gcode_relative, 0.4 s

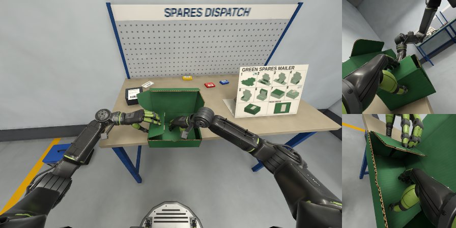R 465 -37 16, 1 1 -100, 66 75 2, 82, tips 15 -2 124, 21 94 125, 4 95 125, -13 95 122, -27 95 107. L 454 93 84, 2 -71 -70, -2 70 -71, 74, tips 15 -6 126, 21 -95 127, 4 -95 126, -12 -94 121, -28 -96 107. Base. Head 0 45. Camera 101 1 533, 71 0 -71, 0 -100 0

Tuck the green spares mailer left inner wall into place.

T1 G91 G1 X0.0 Y0.9 Z0.0 A0.0 B0.0 C0.0 S80.3
T1 M100 (thumb) -0.1 1.9 0.6
T1 M100 (middle) 0.7 -0.9 1.0
T2 G91 G1 X0.1 Y-5.6 Z-11.9 A11.2 B0.0 C0.4 S37.1
T2 M100 (thumb) -0.1 -7.2 -1.8
T2 M100 (index) 0.1 9.4 -1.6
T2 M100 (middle) -0.1 9.5 -0.1
T2 M100 (ring) 0.0 10.8 0.0
T2 M100 (little) 0.0 10.9 1.9
M100 (base) 0.0 0.2 0.0
